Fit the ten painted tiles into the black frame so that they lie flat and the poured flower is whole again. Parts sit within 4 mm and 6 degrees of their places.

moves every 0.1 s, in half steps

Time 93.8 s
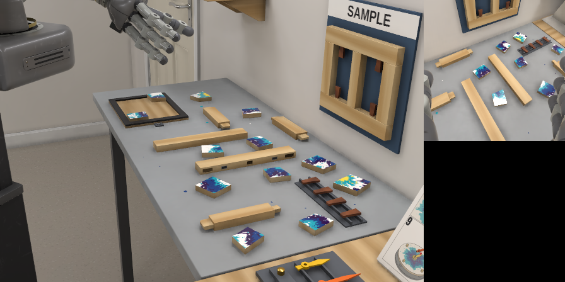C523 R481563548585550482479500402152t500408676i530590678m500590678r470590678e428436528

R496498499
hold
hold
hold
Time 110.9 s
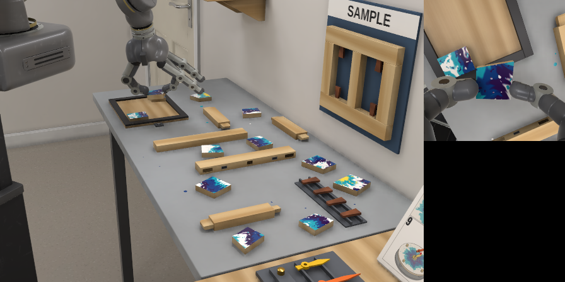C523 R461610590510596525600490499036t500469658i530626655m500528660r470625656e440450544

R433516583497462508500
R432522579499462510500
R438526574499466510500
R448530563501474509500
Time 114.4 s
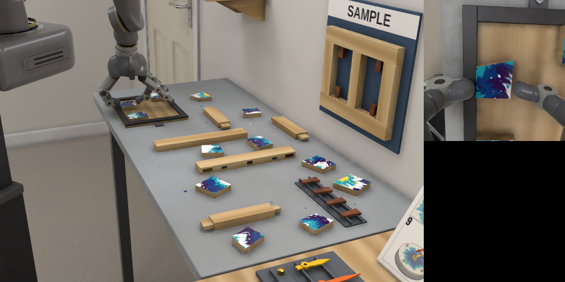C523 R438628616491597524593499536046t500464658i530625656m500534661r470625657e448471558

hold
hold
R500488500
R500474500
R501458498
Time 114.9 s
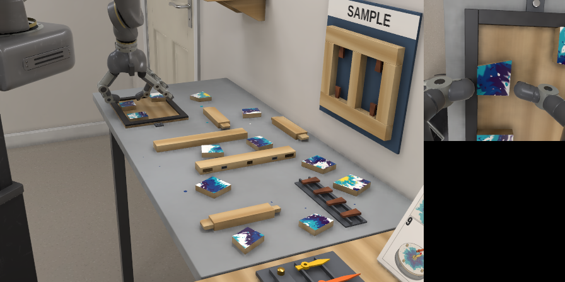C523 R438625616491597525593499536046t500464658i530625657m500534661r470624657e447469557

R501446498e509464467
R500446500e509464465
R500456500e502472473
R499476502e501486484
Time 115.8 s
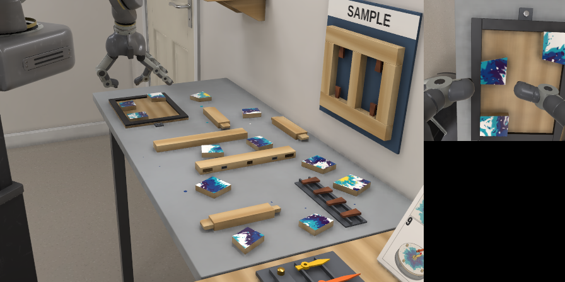C523 R438613616491597524593499536046t500464658i530625657m500534661r470624657e448461549

Rt500515504i500487511m500494504r500486511
Rt500535513i500450529m500493518r500450529
Rt500556511i500416533m500488526r500416532
Rt500568496i500408522m500484522r500407521
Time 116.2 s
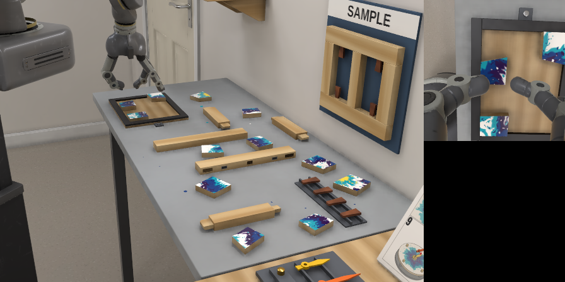C523 R438613616491597524593499536017t500490672i530584683m500530678r470584683e448461549

Rt500556487i500434507m500483510r500434507
Rt500536485m500487502
Rt500523486i500484498m500482499r500487499
Rt500514491i500455482m500435479r500460486
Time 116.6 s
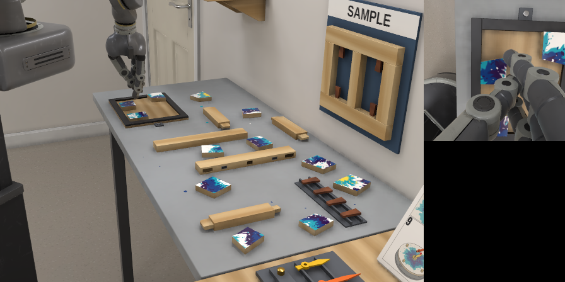C523 R438613616491597524593499536000t500525673i530519690m500540691r470519690e448461549

Rt500505492i500418415m500396412r500417418
Rt500493493i500449355m500420349r500445353
Rt500488489i500511357m500457335r500507352
Ri500545412m500466336r500547406
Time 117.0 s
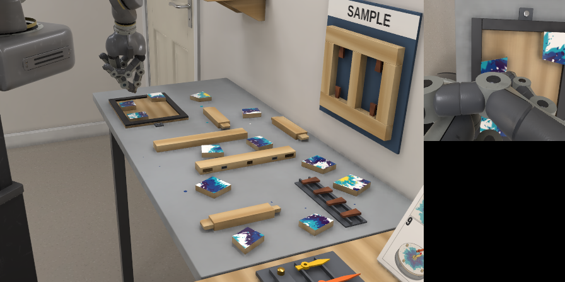C523 R438613616491597524593499536000t500510677i530440582m500521688r470439584e448461549

Rt500506488i500536470r500540467
Rt500508493r500538471
hold
R503500497t500513494
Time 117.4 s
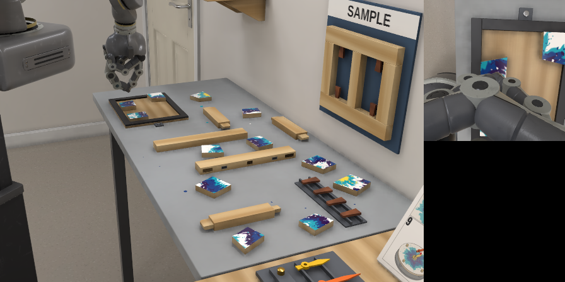C523 R438613616491597524593499536000t500490672i530451556m500502682r470450553e448461549

R520502485t500515494
R538502473500502500500
R558502458500506500500
R572502448498510499500t500517495
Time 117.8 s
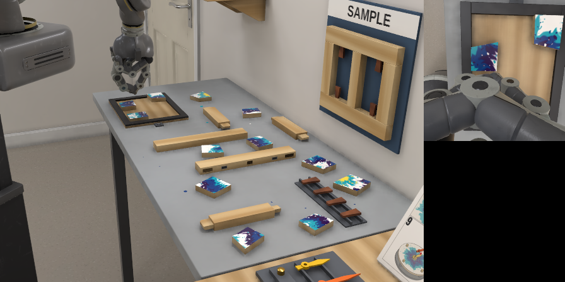C523 R446614610492597524594499534000t500488672i530451556m500501681r470450553e453460545

R583502441497514497500t500517494
R592502433497520495500t500517495
R595502430497524495500t500517494
R595500430497526495500t500517495
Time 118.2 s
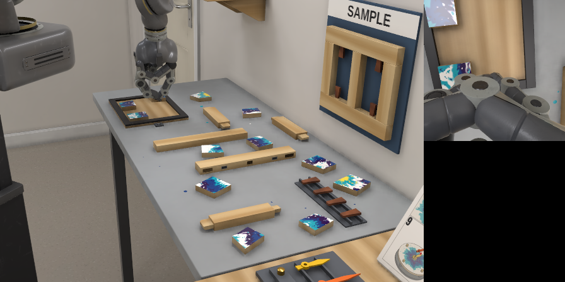C523 R466614596498597523598497520000t500488672i530451556m500501681r470450553e460458537

R594500432498530493500t500517494
R593500434499534491500t500517495
R592500433501536492500t500517494
R592500433501536492500t500517495
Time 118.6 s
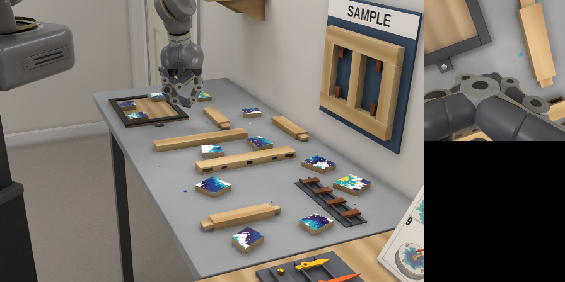C523 R485614583508597522600492498000t500488672i530451556m500501681r470450553e462456531

R593500434501536490500t500517494
R591498435503538491500t500517495
R589498435506540489500t500517494
R592500433506540489500t500517495
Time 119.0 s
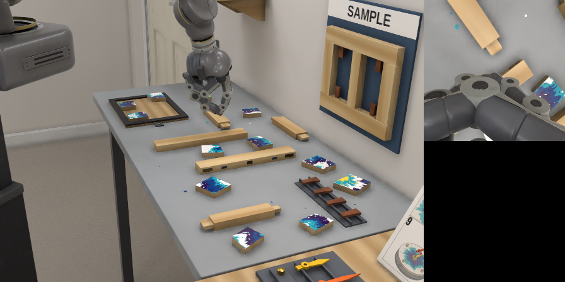C523 R509614566522595520593486465000t500488672i530451556m500501681r470450553e465456527

R589502435508540488500t500517494
R588502436508542488500t500517495
R588502436511542487500t500517494e517516499
R588502436513540487500t500517495e521520494
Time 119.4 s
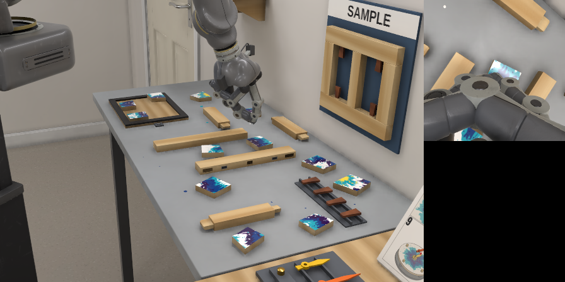C523 R529614551536592518576483437000t500488672i530451556m500501681r470450553e470459525

R588502436515540486500t500517494e528522486
R586504438515540486500t500517495
R586506436517540487500t500517494
R586510438520540485500t500517495
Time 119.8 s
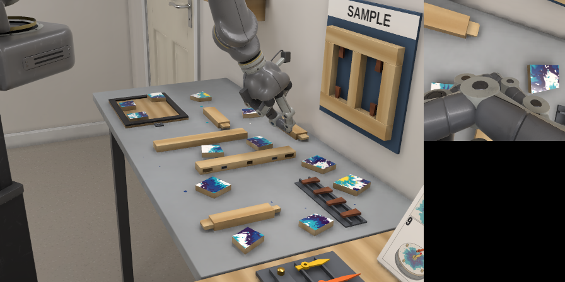C523 R549615537549586515551486415000t500488672i530451556m500501681r470450553e477465519

R586512438521538486500t500517494
R581514440521534486500t500517495
R569518449517528487500t500517494
R556522459514522490500t500517495
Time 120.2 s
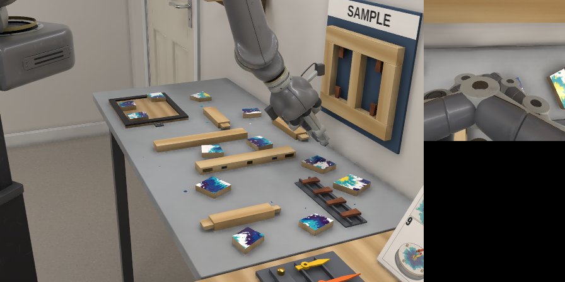C523 R568618524561578513526496403000t500488672i530451556m500501681r470450553e486473510

R538526475508512494500t500517494
R521524486503504497500t500517495
R508514496t500517494e508516503
Rt500517495e500506506
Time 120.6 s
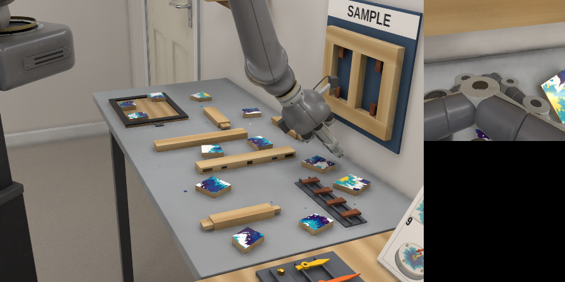C523 R574623520563576513520500402000t500488672i530451556m500501681r470450553e490479507

Rt500517494
R498500499t500517495
R500502500t500517494
R500512500t500517495
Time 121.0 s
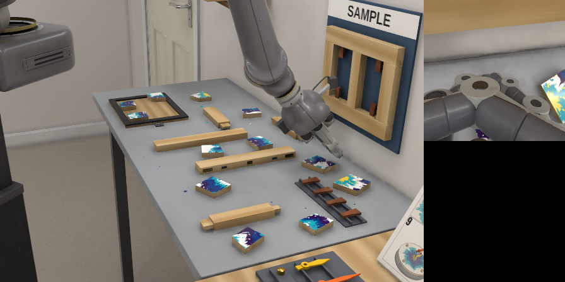C523 R574623520564576513520500402000t500488672i530451556m500501681r470450553e490480507

R499520502t500517494
R500520500t500517495
R500516500t500517494
R496508499t500517495
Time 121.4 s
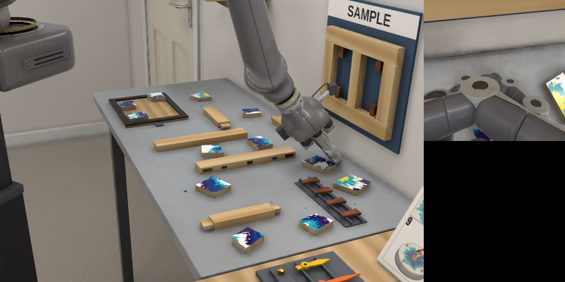C523 R574627520564576513520500402000t500488672i530451556m500501681r470450553e492483507

R489502496t500517494
R481500494t500517495
R476498490t500517494
R470500488t500517495
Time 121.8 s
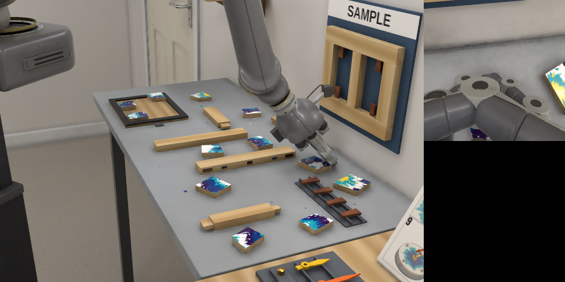C523 R570627519564576513520500402000t500488672i530451556m500501681r470450553e491482506

R466500487t500517494
R468500487t500517495
R472500489t500517494
R480500491t500517495
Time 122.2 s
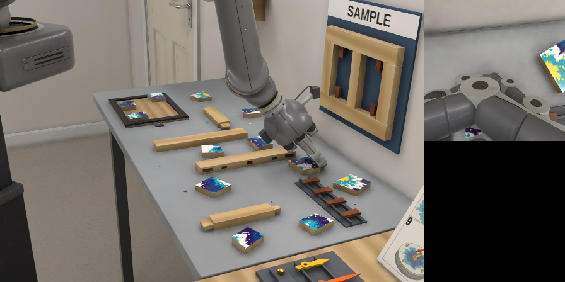C523 R563627516564576513520500402000t500488672i530451556m500501681r470450553e491480505

R489500496t500517494
R496496499t500517495
R504490501t500517494
R504480501t500517495
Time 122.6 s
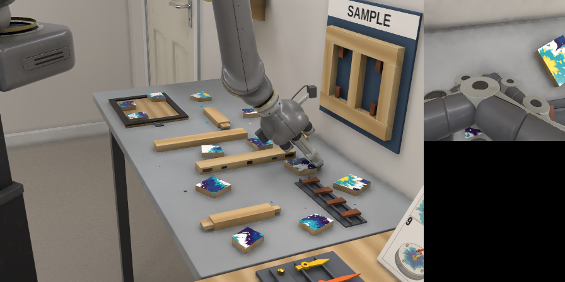C523 R562626515564576513520500402000t500488672i530451556m500501681r470450553e490479505

R500470500502502501500t500517494
R492470499504508506500t500517495
R484476497508516513500t500517494
R484480497510526520500t500517495
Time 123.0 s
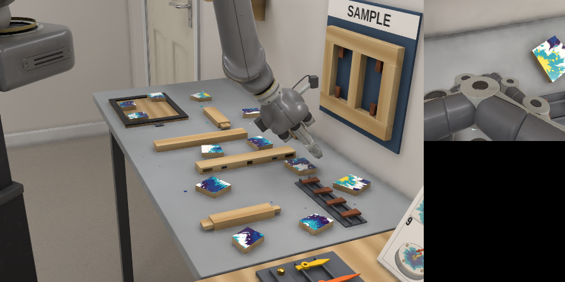C523 R561621515562578512515503401000t500488672i530451556m500501681r470450553e487472503

R487482496512534527500t500517494
R488482498513542532500t500517495
R487482500512546533500t500517494
R487482500510550533500t500517495
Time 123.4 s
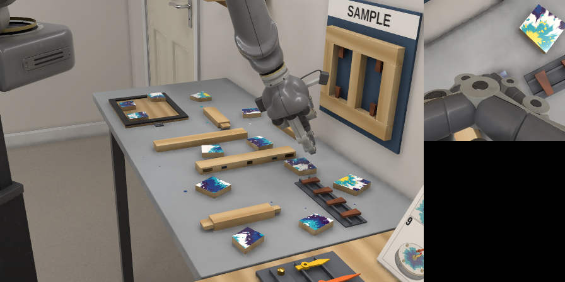C523 R557617514544590503481513403000t500488672i530451556m500501681r470450553e483466506

R487482500506552532500t500517494
R489482501503552530500t500517495e479508577
R489480501501552528500t500517494e483516570
R489482496499546523500t500517495e486520561
